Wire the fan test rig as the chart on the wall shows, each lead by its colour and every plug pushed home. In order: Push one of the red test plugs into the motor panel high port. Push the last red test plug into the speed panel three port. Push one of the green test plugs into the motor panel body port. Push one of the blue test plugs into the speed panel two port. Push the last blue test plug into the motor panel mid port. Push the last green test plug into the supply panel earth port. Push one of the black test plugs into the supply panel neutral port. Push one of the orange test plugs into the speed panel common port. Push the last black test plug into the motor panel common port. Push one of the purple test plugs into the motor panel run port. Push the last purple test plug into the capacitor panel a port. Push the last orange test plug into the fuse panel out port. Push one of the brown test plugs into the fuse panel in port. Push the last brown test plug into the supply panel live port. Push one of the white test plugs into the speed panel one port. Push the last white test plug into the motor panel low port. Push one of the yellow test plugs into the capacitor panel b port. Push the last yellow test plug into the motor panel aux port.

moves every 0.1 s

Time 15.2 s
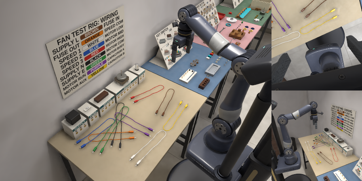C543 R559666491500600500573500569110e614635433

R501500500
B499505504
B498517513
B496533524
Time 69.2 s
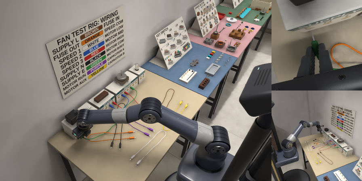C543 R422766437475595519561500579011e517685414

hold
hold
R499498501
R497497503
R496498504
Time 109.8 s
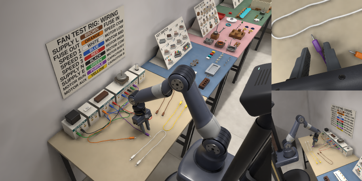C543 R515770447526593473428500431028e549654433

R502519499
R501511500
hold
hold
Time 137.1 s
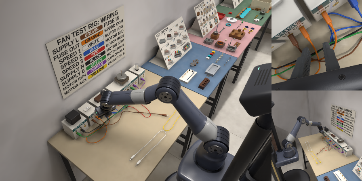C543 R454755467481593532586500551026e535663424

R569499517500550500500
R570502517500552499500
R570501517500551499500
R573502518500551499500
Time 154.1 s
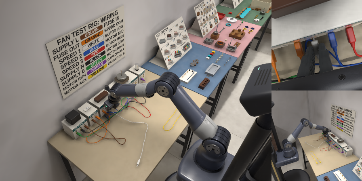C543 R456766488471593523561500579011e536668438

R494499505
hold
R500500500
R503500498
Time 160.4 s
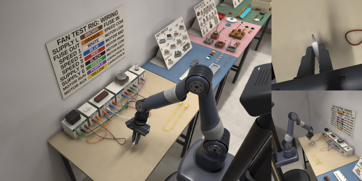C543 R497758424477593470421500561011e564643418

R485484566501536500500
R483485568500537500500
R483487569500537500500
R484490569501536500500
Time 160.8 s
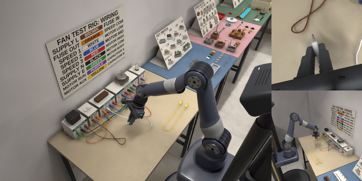C543 R490752454465593486464501593011e564644425

R484492568501536500500
R485496569501537500500
R486500571501537500500
R486503572501537500500
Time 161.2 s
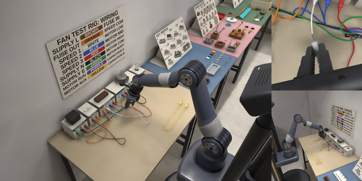C543 R484750480463593503511501599011e559649435

R487507569501536500500
R490519557501530500500
R492532544501523500500
R495534523501512500500
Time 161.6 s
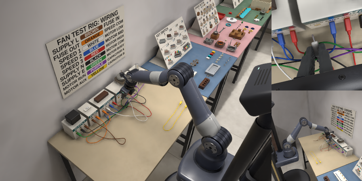C543 R479758509470593521559500581011e550661446

R498528507
R500515499
hold
R501501499
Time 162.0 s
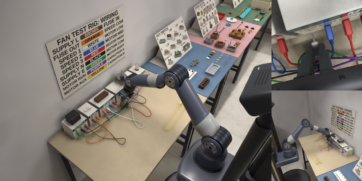C543 R478766511471593523561500579011e547665449

hold
hold
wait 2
R500500499
hold
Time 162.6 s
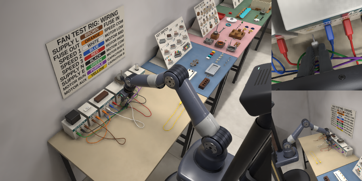C543 R478766511471593523561500579011e547665449

R501499499
hold
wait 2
R499499500
R497499502
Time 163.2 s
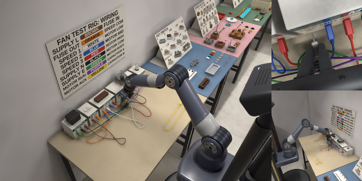C543 R478766510471593523561500579011e547665449

R496499503
R496499504
R496499504500500501500
R495499505
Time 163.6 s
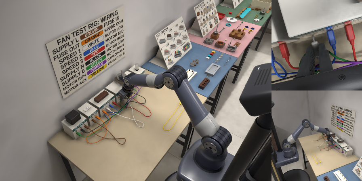C543 R476766512471593522561500579011e546667450

R492499506
R492500507
R494500505
hold
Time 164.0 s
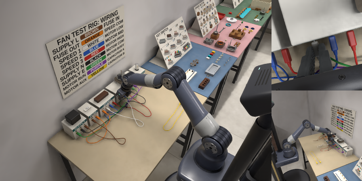C543 R474766514471593522561500579011e545669451

R500500500
R504500498
hold
hold
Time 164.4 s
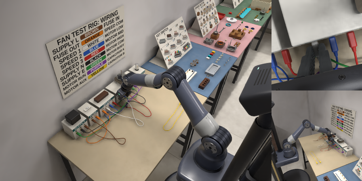C543 R474766514470593523561500579011e545669451

R504500498499500499515
hold
hold
hold
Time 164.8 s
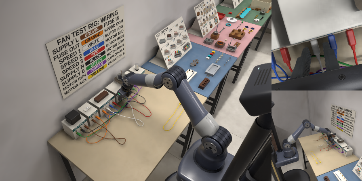C543 R474766513471593522561500579026e545668451

R502497499
R508486497500501500500
R518476495500503500500
R537473494501512501500
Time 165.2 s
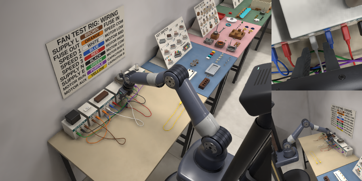C543 R478761512471593523563500578026e549664449

R555477493501521501500
R567485494501527501500
R571494495501528500500
R573500495501530500500
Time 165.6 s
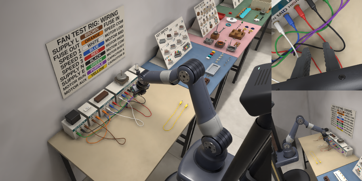C543 R504754510480592533586500551026e563650440

R571502495501530500500
R569503496501529500500
R571503497501530500500
R570503497501530500500
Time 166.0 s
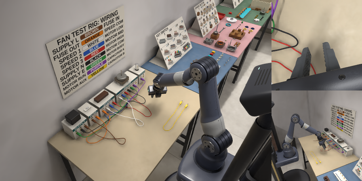C543 R535755508495591540600501509026e574644435

R570503496501530499500
R571503495501530499500
R570504495502530499500
R568508494502529498500
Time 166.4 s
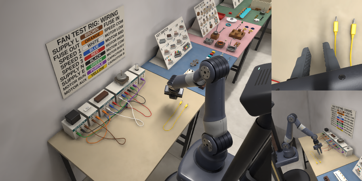C543 R565757506514591540594501465026e582641432

R562513493501527498500
R544519495500520499500
R527522497500512499500
R512515499500506499500
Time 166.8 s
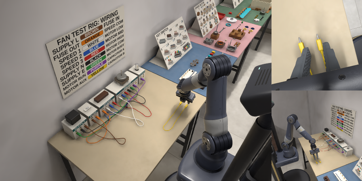C543 R584764503526590535580500440026e585642437

hold
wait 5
R500500500
hold
hold
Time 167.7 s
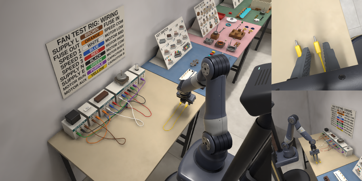C543 R585766503527590534578500438026e585643439

R499511501500499500500
R498521502500497500500
R499524501
R500519500
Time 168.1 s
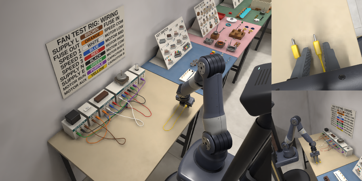C543 R585773504526590535580500440026e583646445

R500511499
hold
R500500499
hold
R500500500500499500474
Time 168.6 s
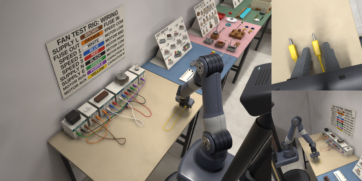C543 R585776504526590535580500440026e582648447

hold
R501500499500500500500
R501500499
hold
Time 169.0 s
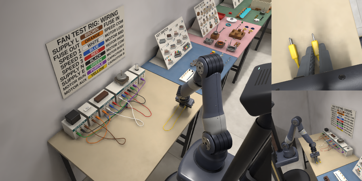C543 R584776504526590535580500440011e582648447

hold
R500498500
R500487501
R498475503
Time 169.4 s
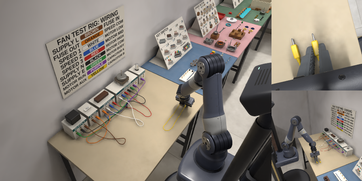C543 R584772504526590535580500440011e582647445

R495471504
R493474506
R495485504
hold
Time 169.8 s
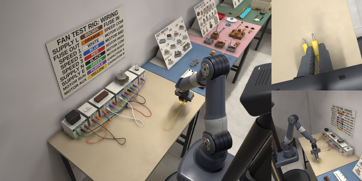C543 R582763506526590535580500440011e584643438

hold
hold
R490496512500493500500
R478492525500484500500
R467490537500474500500
